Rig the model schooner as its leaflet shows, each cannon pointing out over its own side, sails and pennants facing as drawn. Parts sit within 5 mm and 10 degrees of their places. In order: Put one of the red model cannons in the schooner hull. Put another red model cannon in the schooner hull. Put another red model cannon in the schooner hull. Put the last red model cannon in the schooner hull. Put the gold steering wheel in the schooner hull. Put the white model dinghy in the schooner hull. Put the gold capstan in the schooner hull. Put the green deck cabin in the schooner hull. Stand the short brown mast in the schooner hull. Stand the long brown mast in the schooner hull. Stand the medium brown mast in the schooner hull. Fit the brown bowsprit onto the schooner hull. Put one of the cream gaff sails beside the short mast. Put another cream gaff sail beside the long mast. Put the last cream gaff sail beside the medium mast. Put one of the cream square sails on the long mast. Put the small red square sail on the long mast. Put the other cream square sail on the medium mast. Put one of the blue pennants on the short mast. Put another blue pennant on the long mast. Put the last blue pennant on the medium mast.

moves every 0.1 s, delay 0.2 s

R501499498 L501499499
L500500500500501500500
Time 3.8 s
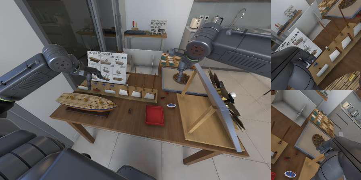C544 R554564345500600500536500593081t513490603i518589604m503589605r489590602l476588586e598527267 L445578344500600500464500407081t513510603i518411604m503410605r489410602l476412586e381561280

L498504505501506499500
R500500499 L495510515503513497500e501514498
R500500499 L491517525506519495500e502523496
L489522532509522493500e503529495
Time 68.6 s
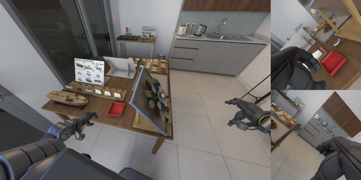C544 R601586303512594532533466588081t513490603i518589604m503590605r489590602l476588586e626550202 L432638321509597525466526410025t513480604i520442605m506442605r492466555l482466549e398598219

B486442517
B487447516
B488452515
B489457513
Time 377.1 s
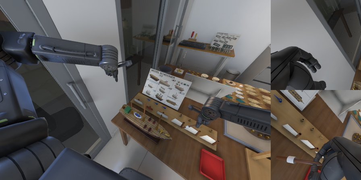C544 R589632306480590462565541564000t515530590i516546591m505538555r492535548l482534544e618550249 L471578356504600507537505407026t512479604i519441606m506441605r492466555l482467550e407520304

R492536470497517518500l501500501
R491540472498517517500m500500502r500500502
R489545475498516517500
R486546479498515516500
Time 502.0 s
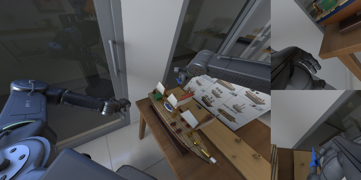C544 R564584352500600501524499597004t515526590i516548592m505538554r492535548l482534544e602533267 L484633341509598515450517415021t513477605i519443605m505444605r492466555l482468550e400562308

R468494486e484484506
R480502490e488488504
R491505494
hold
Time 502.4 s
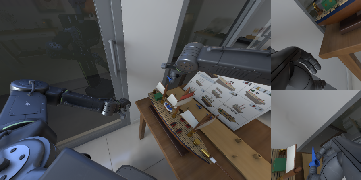C544 R547576346500600501524499597004t515526590i516548592m505538554r492535548l482534544e595525269 L485633341509598515450517415021t513477605i519443605m505444605r492466555l482468550e400562308

hold
hold
R500499498
hold
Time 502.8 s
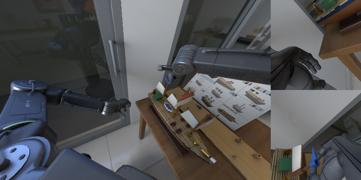C544 R544578345500600500524500597004t515526590i516548592m505538554r492535548l482534544e594524269 L485633341509598515450517415021t513477605i519443605m505444605r492466555l482468550e400562308

R500499499500499500500
R501500499500498500500
R501501499
R501501499500498499500
R500501499500498499500
R500501499500497499500
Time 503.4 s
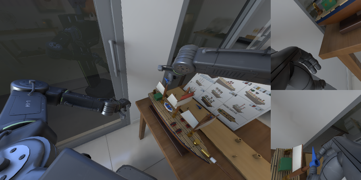C544 R544578345500600500523500597004t515526590i516548592m505538554r492535548l482534544e594524269 L485633341509598515450517415021t513477605i519443605m505444605r492466555l482468550e400562308

R500501499501497500500
R501501499
R501501499501498500500
R501501499500498500500
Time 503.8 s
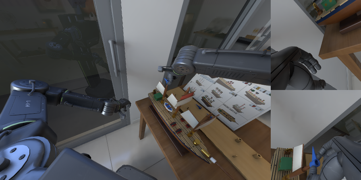C544 R544578345501600500520500598004t515526590i516548592m505538554r492535548l482534544e594525269 L485633341509598515450517415021t513477605i519443605m505444605r492466555l482468550e400562308

R501501499500497500500
R501501499
R501501499500497499500
hold
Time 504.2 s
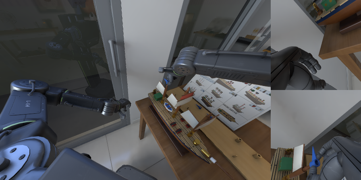C544 R544579345501600500517499599004t515526590i516548592m505538554r492535548l482534544e595525269 L485633341509598515450517415021t513477605i519443605m505444605r492466555l482468550e400562308

R501500499500498500500
R501500499501498500500
R502501499501498500500
R501503498500498500500
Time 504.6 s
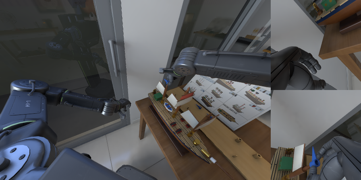C544 R544579345502600500515499599004t515526590i516548592m505538554r492535548l482534544e595526269 L485633341509598515450517415021t513477605i519443605m505444605r492466555l482468550e400562308

R501505498t500504499i501495497
R500506498500499500500
R501507499
R501507499
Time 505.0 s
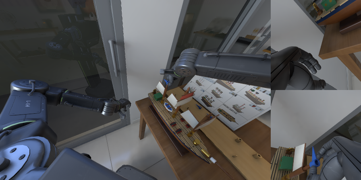C544 R544580345502600501512499599004t515526590i516547592m505538554r492535548l482534544e596526269 L485633341509598515450517415021t513477605i519443605m505444605r492466555l482468550e400562308

R501507499
R500507498
R500506498
R500506498
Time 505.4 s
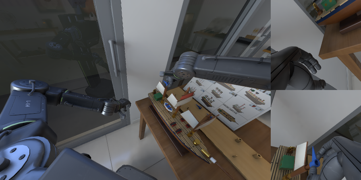C544 R545583345502600501512499599005t515526591i516547592m505538554r492535548l482534544e596528269 L485633341509598515450517415021t513477605i519443605m505444605r492466555l482468550e400562308

R500506499
R500507499
R500506499
R500505498
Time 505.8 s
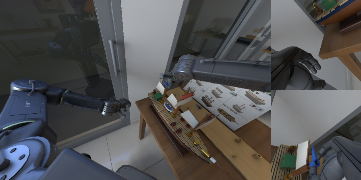C544 R544585345502600501512499599005t515526591i516547592m505538554r492535548l482534544e596529270 L485633341509598515450517415021t513477605i519443605m505444605r492466555l482468550e400562308

R500503498
R501502498
hold
hold
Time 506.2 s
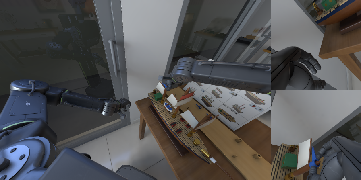C544 R544587345502600501512499599005t515526591i516547592m505538554r492535548l482534544e596530270 L485633341509598515450517415021t513477605i519443605m505444605r492466555l482468550e400562308

hold
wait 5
Rt500502500i500498499 L494506491500499501500
Rt500500499i500499500 L487513483499497501500
Rt500499500i500501500 L478523471498495501500
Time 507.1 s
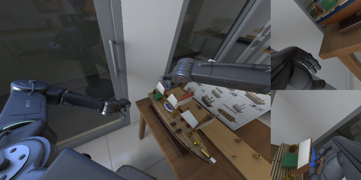C544 R544588345502600501512499599005t515525591i516547592m505538554r492535548l482534544e597530270 L485633341509598515450517415021t513477605i519443605m505444605r492466555l482468550e400562308

R501498499t500498500i500502500 L472530463497494501500
R501491499t500497500i500502500e498493498 L468534456497493502500
R502482499t500497500i500503500 L467535453497493502500
R503477500t499495500i499509500m500499503r500500502l500500501 L466536453497493502500e489512484
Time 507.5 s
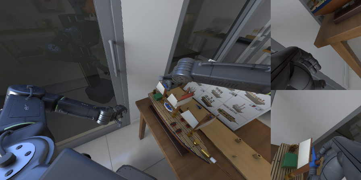C544 R544588345502600501512499599007t515524591i516549592m505538554r492535548l482534544e597530270 L478640333507599513454515413021t513477605i519443605m505444605r492466555l482468550e397565304

R505478502500499500500t500498500m500499505l500500503 L467535456497493501500e491511485
R511485507m500499506r500499505l500499503 L471530463497494501500e492510486
R517496511500498500500t500501500m500500505 L478522472497496501500e495509488
R526509517500497500500r500499504l500500501 L487512483
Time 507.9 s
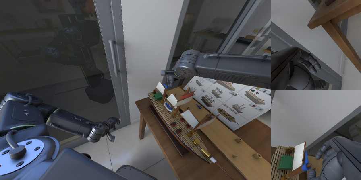C544 R546581346502600501511499599015t514519591i515557592m505537558r492535550l482534546e596527269 L465654316504599510462511408021t513477605i519443605m505444605r492466555l482468550e392569298

R533521521500496501500m500500502r500500502l500500501 L494505492499499501500
R538532525500496501500l500500501
R540539526500496501500r500500501l500500501
R540542526501497500500l501499502
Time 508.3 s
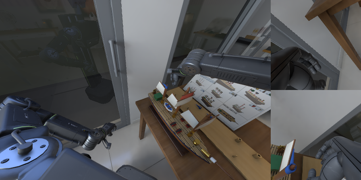C544 R554584352501600500507500600015t514520591i515558592m505536562r492534555l482533548e598530269 L461658311503600508464509407021t513477605i519443605m505444605r492466555l482468550e391571295

R539543527501497500500
R539542527501497500500
R539542526501497500500e492532513
R538539525501497500500
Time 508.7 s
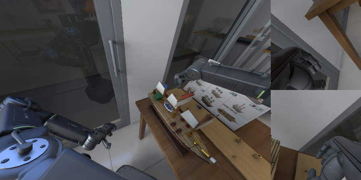C544 R568598361500600500503500600015t514520591i515558592m505536562r492534556l482532550e600541271 L460658311503600508464509407021t513477605i519443605m505444605r492466555l482468550e390571295

R537535524501497500500
R531528520
R524521516501498500500
R515512509
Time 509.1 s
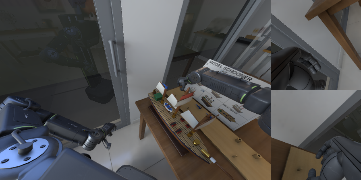C544 R580612370500600499499501600015t514520591i515558592m505536562r492534556l482532550e597552274 L460658311503600508464509407021t513477605i519443605m505444605r492466555l482468550e390572295

hold
hold
hold
hold
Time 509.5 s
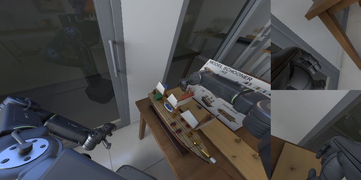C544 R585616374500600500498500600015t514520591i515558592m505536562r492534556l482532550e593558277 L460658310503600508464509407021t513477605i519443605m505444605r492466555l482468550e390572295

B500500495
B500499482
B501498464
B501497450
B501497442
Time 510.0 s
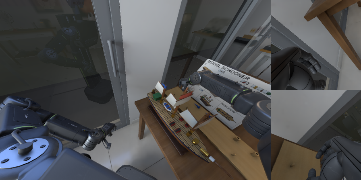C544 R585616374500600500498500600015t514520591i515558592m505536562r492534556l482532550e593558277 L461659310503600508464509407021t513477605i519443605m505444605r492466555l482468550e391572294

B501497441
B501497448
B501498462
B501499481
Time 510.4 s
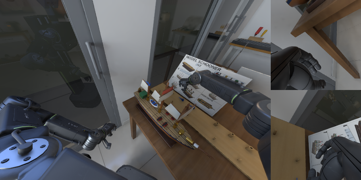C544 R585616374500600500498500600015t514520591i515558592m505536562r492534556l482532550e593558277 L460658311503600508464509407021t513477605i519443605m505444605r492466555l482468550e390572295

hold
hold
hold
hold
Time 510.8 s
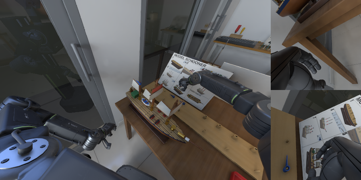C544 R585616374500600500498500600015t514520591i515558592m505536562r492534556l482532550e593558277 L460658311503600508464508407021t513477605i519443605m505444605r492466555l482468550e390572295

hold
R505506501t499498500i499502500
R509514503
R510521506t500498500
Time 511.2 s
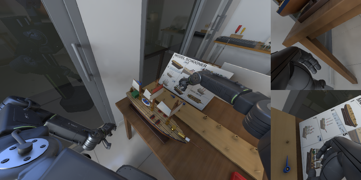C544 R585616374500600500498500600015t514520591i515558592m505536562r492534556l482532550e593558277 L460658311503600508464509407021t513477605i519443605m505444605r492466555l482468550e390572295

R506526508
R499526507
R492524505
R488520502
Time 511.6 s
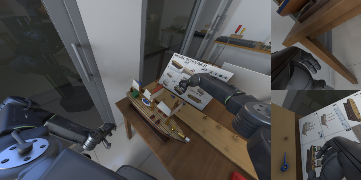C544 R588622376500600500498500600018t514518591i514560592m505536562r492534556l482532550e588563280 L460658311503600508464509407021t513477605i519443605m505444605r492466555l482468550e390572295

R488515499
R492509498
hold
hold
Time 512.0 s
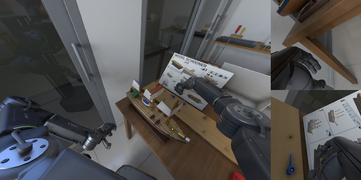C544 R585630378500600500498500600018t514518591i514560592m505536562r492534556l482532550e582569282 L460658310503600508464509407021t513477605i519443605m505444605r492466555l482468550e391572295

hold
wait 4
R500498497
hold
hold
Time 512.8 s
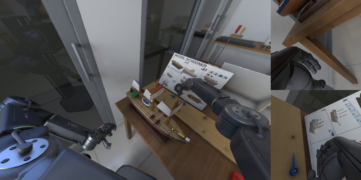C544 R584631378500600500498500600018t514518591i514560592m505536562r492534556l482532550e581569282 L460658311503600508464509407021t513477605i519443605m505444605r492466555l482468550e391572295

R501499498
hold
hold
R496504494500501500500
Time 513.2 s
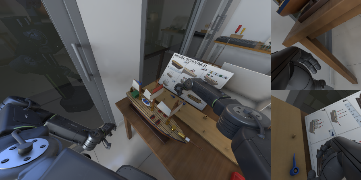C544 R584631378500600500498500600018t514518591i514560592m505536562r492534556l482532550e582569282 L460658311503600508464509407021t513477605i519443605m505444605r492466555l482468550e391572295

R492510489501501501500
R490517486
R489520486
R492521489
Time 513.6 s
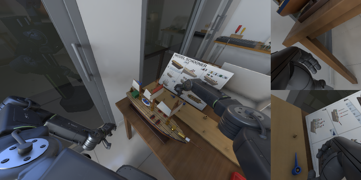C544 R583632376500600500499500600018t514518591i514560592m505536562r492534556l482532550e584569281 L460659310503600508464509407021t513477605i519443605m505444605r492466555l482468550e391572295

R496518493
R498512496
R500505497500501500500
hold
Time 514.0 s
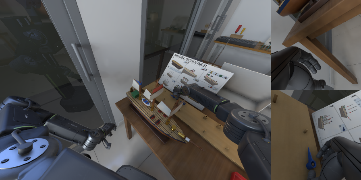C544 R580639373499600501499499600018t514518591i514560592m505536562r492534556l482532550e587571279 L460658311503600508464509407021t513477605i519443605m505444605r492466555l482468550e391572295

hold
R500499498
hold
hold
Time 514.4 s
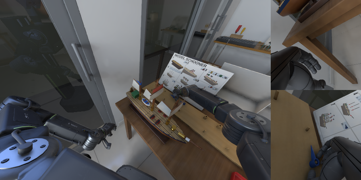C544 R580641373499600501500499600018t514518591i514560592m505536562r492534556l482532550e586572279 L460658311503600508464509407021t513477605i519443605m505444605r492466555l482468550e391572295

R499499499t501505500i501494500
hold
Ri501494500
R499499498t500502500i501494500
Rt500502500i501494500
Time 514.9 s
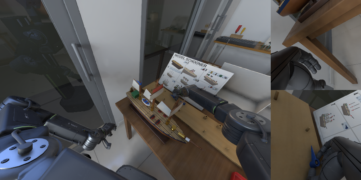C544 R580641373499600501500499600011t515522591i515555592m505536562r492534556l482532550e586572279 L460658311503600508464509407021t513477605i519443605m505444605r492466555l482468550e391572295

Ri501494499
Rt500503499i500494499
Rt500504499i500499499
Rt500500499i500499499
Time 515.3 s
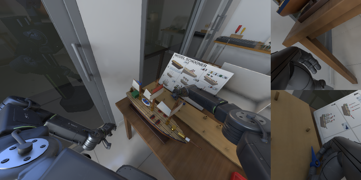C544 R579641373499600501500499600006t515524591i516549592m505536562r492534556l482532550e586572279 L460658311503600508464509407021t513477605i519443605m505444605r492466555l482468550e391572295

Rt500502499i501496498m500500499r500500499
Rt500503498i501494497m500500497r500500497l500500498
Rt500503499
R500494498t500503499m500500497l501500498e501494501
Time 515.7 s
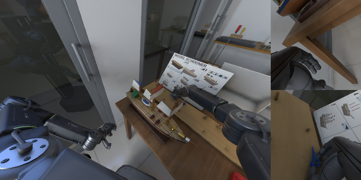C544 R579641373499600501500499600005t515525590i515549592m505536562r492534555l482532550e586572279 L460658311503600508464509407021t513477605i519443605m505444605r492466555l482468550e391572295

R499485498m500500497r500500498l501500498
R497475496r500500498
R493467493m500500497r500500498l500500498
R487461489
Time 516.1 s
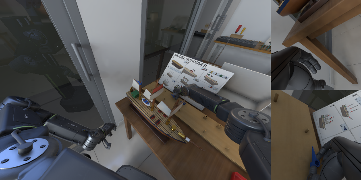C544 R579639373499600501500499600004t515526590i515548592m505536558r492534553l483532547e587570279 L460658310503600508464508407021t513477605i519443605m505444605r492466555l482468550e390571294

R479455484i501495498r500500498l500501499
R472450479m500501499r500501498l500501499e518460491
R467448476e514458491
R465447474
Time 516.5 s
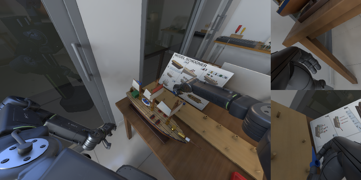C544 R575627370499600501500499600004t515526590i515548592m505536555r492534550l482533545e593561277 L460658311503600508464509407021t513477605i519443605m505444605r492466555l482468550e390571295

R465448473499499500500
R466447473r499501499l500501499
R467447474
R468447474e499467493
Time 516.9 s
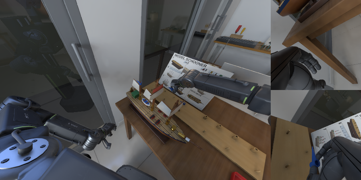C544 R562607361500600501500499600004t515526590i516548592m505537555r492535549l482534545e598547273 L460659311503600508464509407021t513477605i519443605m505444605r492466555l482468550e391572295

R468447475e496467494
R467447475e494467494
R466446473e492469495
R465446472e490469495
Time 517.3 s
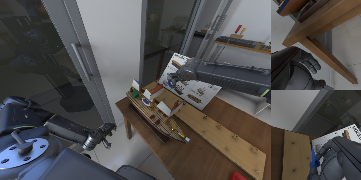C544 R551590353500600501499499600004t515526590i516548592m505537555r491535548l482534544e599536270 L460658311503600508464509407021t513477605i519443605m505444605r492466555l482468550e391572295

R465448472e487469495
R464449473499499500500e485470496
R462451473e482471497
R464458474e481474498
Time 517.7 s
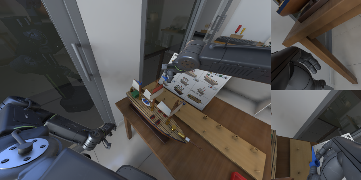C544 R540572344500600501499499600004t515526590i516548592m505537555r491535548l482534544e596525268 L460658311503600508464509407021t513477605i519443605m505444605r492466555l482468550e391571295

R467470477
R475483482
R484496487
R491502492
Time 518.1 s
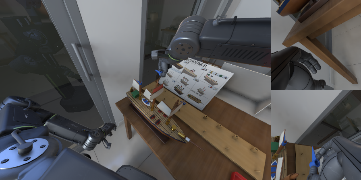C544 R528559337500600501498499600004t515526590i516548592m505537555r491535548l482534544e590515267 L461658311503600508464509407021t513477605i519443605m505444605r492466555l482468550e391571295

hold
R499502498
hold
hold
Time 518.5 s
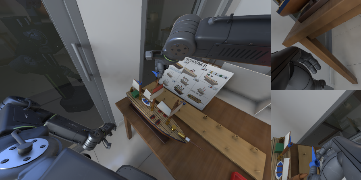C544 R524559334500600500498500600004t515526590i516548592m505537555r491535548l482534544e588514267 L461658311503600508464509407021t513477605i519443605m505444605r492466555l482468550e391572295

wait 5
R501500499
hold
hold
R503493495
R504487492e501489492
R505481490e499482487
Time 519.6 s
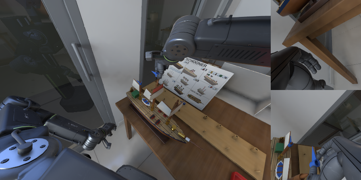C544 R524559334500600500498500600004t515526590i516548592m505537555r491535548l482534544e588514268 L461658311503600508464509407021t513477605i519443605m505444605r492466555l482468550e391571295

R505481490e499483487
R504490492
R504503493
R503514495
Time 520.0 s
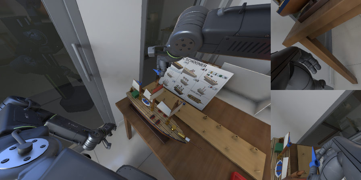C544 R525555332500600501498499600004t515526590i516548592m505537555r491535548l482534544e589510264 L460659311503600508464509407021t513477605i519443605m505444605r492466555l482468550e391572295

R502519497
R500514498
R500507498
hold
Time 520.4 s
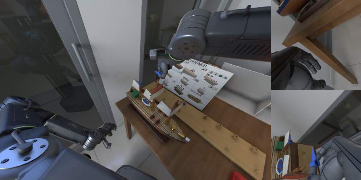C544 R526558330500600500498500600004t515526590i516548592m505537555r491535548l482534544e590510263 L460659311503600508464509407021t513477605i519443605m505444605r492466555l482468550e391572295

hold
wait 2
R500501499500499499500
R500501499500498499500
R500501499
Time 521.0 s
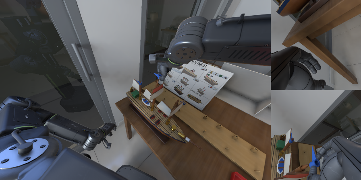C544 R526559330500600500498500600004t515526590i516548592m505537555r491535548l482534544e590511264 L460659311503600508464509407021t513477605i519443605m505444605r492466555l482468550e391572295

R500501499500498500500
R500501499501498500500
R500501499501497500500
hold
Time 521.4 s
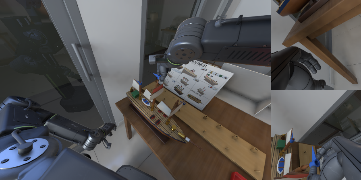C544 R526560331501600500497500600004t515526590i516548592m505537555r491535548l482534544e590511264 L461659311503600508464509407021t513477605i519443605m505444605r492466555l482468550e391572295

R500500499500497499500
R500500499
R499501499501498500500
R500501499501498500500
